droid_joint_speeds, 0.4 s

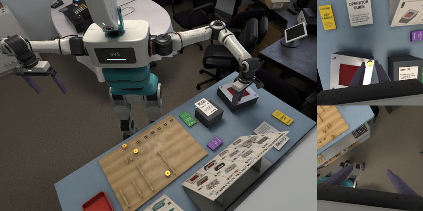R joints 124 68 -89 119 -62 112 -124, 329 -304 306, 0 0 -100, -1 -100 0, 128. L joints 88 117 -93 96 -89 86 -158, 196 652 93, 0 0 -100, 69 -72 0, 36. Torso joints 397. Base. Camera 905 326 930, -62 -11 -78, -8 99 -7

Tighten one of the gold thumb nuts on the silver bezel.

[0.00, 0.00, 0.00, 0.00, 0.00, 0.00, 0.00, 0.00, -0.03, 0.00, 0.02, 0.01, 0.00, -0.01, 1.91, 0.70, 0.001, 0.000, 0.000, 0.000]
